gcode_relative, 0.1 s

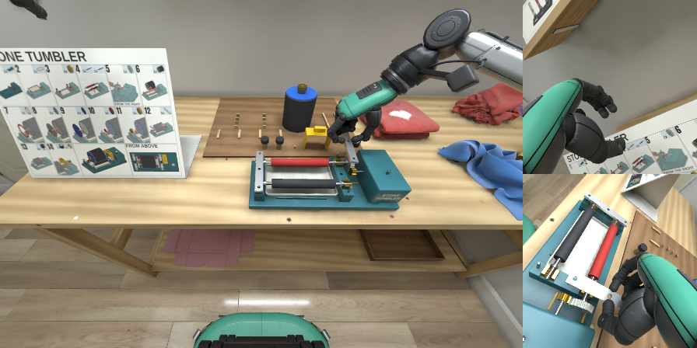R 532 -208 100, -4 -10 -99, 9 99 -11, 4, tips 18 34 106, 18 61 108, 7 45 64, -10 42 57, -22 41 52. L 573 336 353, 48 9 -87, -86 -15 -49, 38, tips 15 -20 125, 24 -73 125, 6 -73 125, -10 -40 66, -21 -39 59. Base. Head 0 34. Camera 199 1 374, 65 0 -76, 0 -100 0

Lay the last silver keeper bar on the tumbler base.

T1 G91 G1 X0.0 Y0.0 Z0.0 A0.0 B0.0 C0.0 S0.0
T2 G91 G1 X-0.4 Y0.0 Z0.2 A0.0 B0.0 C0.0 S37.9
M100 (base) -15.9 4.5 0.1
